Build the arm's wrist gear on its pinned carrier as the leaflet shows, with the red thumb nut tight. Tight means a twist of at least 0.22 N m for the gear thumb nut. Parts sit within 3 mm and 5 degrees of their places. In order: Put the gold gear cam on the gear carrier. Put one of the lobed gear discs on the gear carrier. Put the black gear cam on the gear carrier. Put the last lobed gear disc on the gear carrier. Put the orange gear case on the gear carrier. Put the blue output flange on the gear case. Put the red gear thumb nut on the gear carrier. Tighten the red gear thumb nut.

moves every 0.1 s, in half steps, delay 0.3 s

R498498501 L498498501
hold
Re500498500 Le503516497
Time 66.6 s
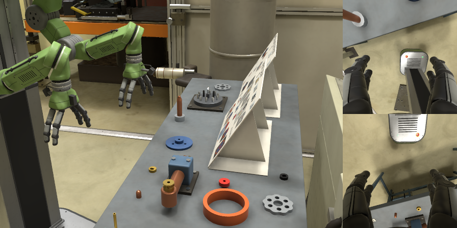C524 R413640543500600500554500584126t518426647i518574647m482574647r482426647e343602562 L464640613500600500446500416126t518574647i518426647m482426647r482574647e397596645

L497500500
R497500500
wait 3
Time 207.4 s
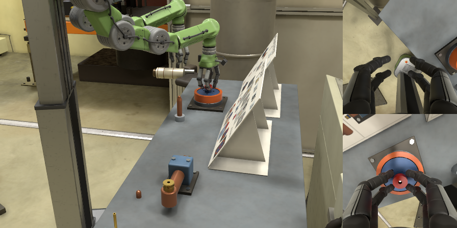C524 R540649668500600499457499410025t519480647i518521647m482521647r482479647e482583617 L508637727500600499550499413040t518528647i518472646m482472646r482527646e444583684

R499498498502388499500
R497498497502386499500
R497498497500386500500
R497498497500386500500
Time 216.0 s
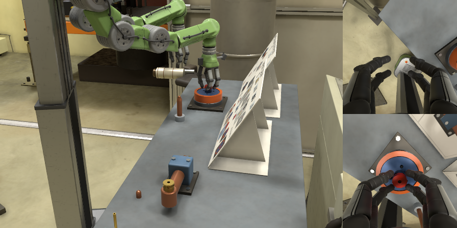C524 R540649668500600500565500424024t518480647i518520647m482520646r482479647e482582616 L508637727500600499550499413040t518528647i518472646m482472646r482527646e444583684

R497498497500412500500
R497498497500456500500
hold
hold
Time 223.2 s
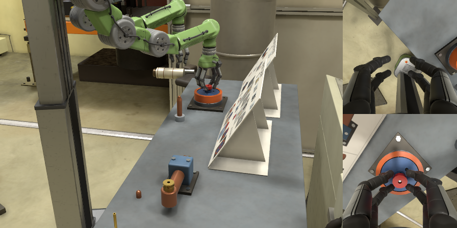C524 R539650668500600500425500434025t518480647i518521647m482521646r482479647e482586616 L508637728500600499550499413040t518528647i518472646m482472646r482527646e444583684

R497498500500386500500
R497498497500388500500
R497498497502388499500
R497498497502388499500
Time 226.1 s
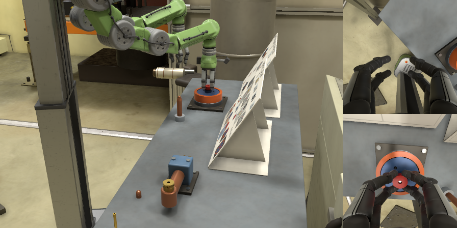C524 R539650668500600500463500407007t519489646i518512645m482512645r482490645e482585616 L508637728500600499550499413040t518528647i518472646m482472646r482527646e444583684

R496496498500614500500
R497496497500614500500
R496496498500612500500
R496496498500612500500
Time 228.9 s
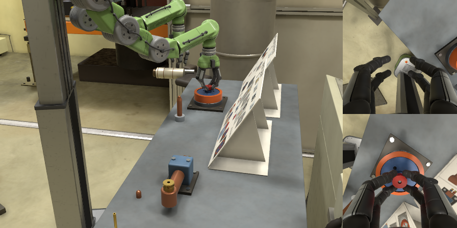C524 R539650668500600500590500543011t519487646i518514646m482514645r482486646e482591616 L507637727500600499550499413040t518528647i518472646m482472646r482527646e444583684

R497500497500378500500t500496500m500507501r500495500
R497500497500378500500t500498501i500502501m500502501r500497501
R497498497500378500500m500499501
R497498497500378500500
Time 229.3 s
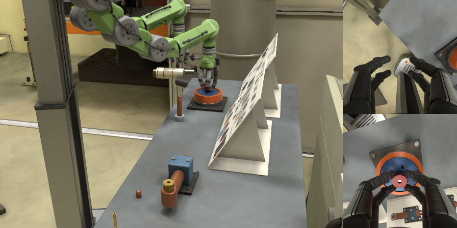C524 R539650668500600500526500597021t519482646i518519646m482520646r482482645e482590616 L508637728500600499550499413040t518528647i518472646m482472646r482527646e444583684

R497498497500378500500
R500498497500378500500
R499498498500378500500
R497498497500378500500
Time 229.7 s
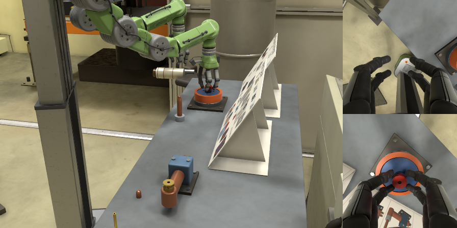C524 R539650668500600500440500580024t519480647i518520647m482521647r482480646e482589616 L508637728500600499550499413040t518528647i518472646m482472646r482527646e444583684

R497498497500378500500
R497500497500380500500
R499498498502380499500
R497498500502378499500
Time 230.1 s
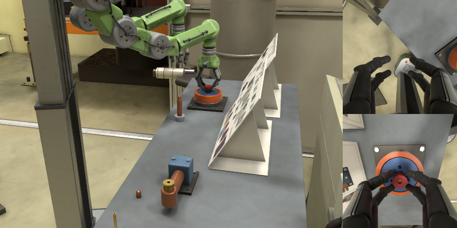C524 R539650668500600500400500503024t519480647i518520647m482520647r482480646e482588616 L508637728500600499550499413040t518528647i518472646m482472646r482527646e444583684

R497498497500378500500
R497498497500378500500
R497498497500378500500
R497498497500378500500
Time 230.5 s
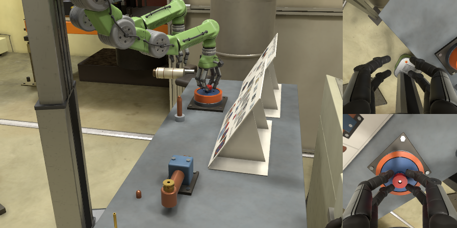C524 R539650668500600500435500424024t519480647i518520647m482520647r482480646e482586616 L507637727500600499550499413040t518528647i518472646m482472646r482527646e444583684

R499498498500378500500
R499498498501380502500
R497498497501380502500
R497498497502378499500
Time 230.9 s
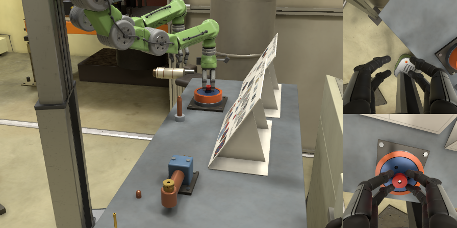C524 R539650668500600500519500402024t519480647i518520647m482520647r482480646e482584616 L508637727500600499550499413040t518528647i518472646m482472646r482527646e444583684

R497498497502378499500
R499498498500386500500
R497498497500428500500
R497498497500472500500
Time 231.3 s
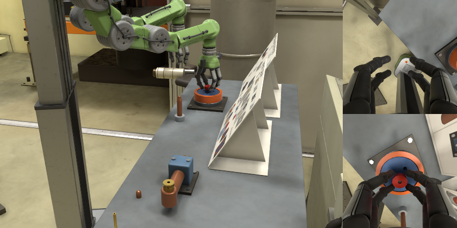C524 R539650668500600500588500453024t519480647i518520647m482520647r482480646e482582616 L508637728500600499550499413040t518528647i518472646m482472646r482527646e444583684

hold
R499498498
R499498498500502500500t499504500i500497500m500497500r500502500
R497498497500504500500t499506500i500495500m500495500r500504500
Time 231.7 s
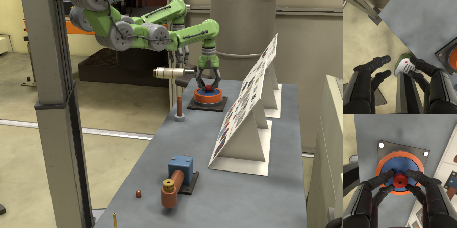C524 R539650668500600500600500495024t519480647i518520647m482520647r482480646e482580616 L507637728500600499550499413040t518528647i518472646m482472646r482527646e444583684

R497498497500508500500t500506500i500495500m500495500r500504500
R497498497500526500500t500504500i500495500m500495500r500504500
R499498498500548500500i500496500m500496500r500504500
R499498498500578500500t500503499i500497499m500497499r500502499
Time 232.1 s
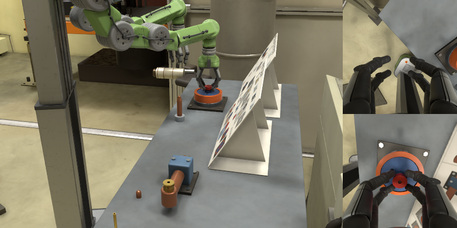C524 R539650668500600500600500493016t518485647i518517647m482517647r482482646e482580616 L508637728500600499550499413040t518528647i518472646m482472646r482527646e444583684

R497498497500604500500t500508497i500491496m500490496r500509497
R497498497502616499500t500513494i500485493m500483492r500515493
R497498497502618499500t500514494i500484493m500482492r500515494
R497498497500618500500t500512494r500513494
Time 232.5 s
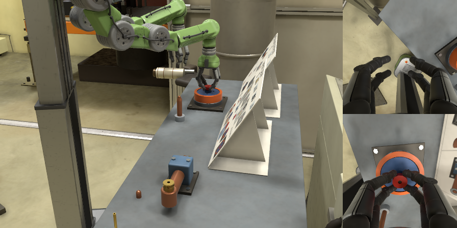C524 R539650668499600499587500451010t518487647i518513646m482514647r482486646e482582616 L508637728500600499550499413040t518528647i518472646m482472646r482527646e444583684

R497498497500618500500t499512494r500513494
R497496497499618498500
R499496498499620498500
R499498498500620500500
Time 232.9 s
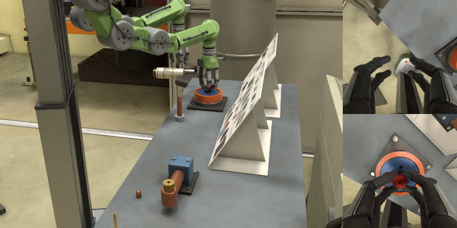C524 R539650668499600500519500402006t519489646i518511645m482512646r482489645e482585616 L508637727500600499550499413040t518528647i518472646m482472646r482527646e444583684

R497496497500618500500
R497496497500618500500
R499498498500618500500
R496496498500618500500
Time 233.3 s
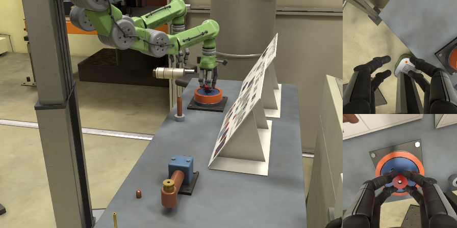C524 R539650668500600500437500422006t519489646i518511645m482512646r482489645e482587616 L507637727500600499550499413040t518528647i518472646m482472646r482527646e444583684

R496496498499618498500
R499496498500620500500
R497496497500620500500
R497496497500618500500
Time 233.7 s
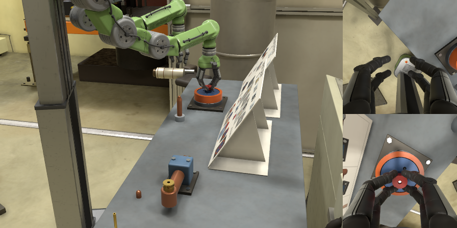C524 R539650668500600500400500498006t519489646i518511645m482512646r482489645e482588616 L508637727500600499550499413040t518528647i518472646m482472646r482527646e444583684

R497498497500614500500
R497498497500596500500t499513494m500483492
R497496497500578500500t499509497i500492497m500488495r500507498
R497496497500568500500t499508497i500490495m500486494r500510496
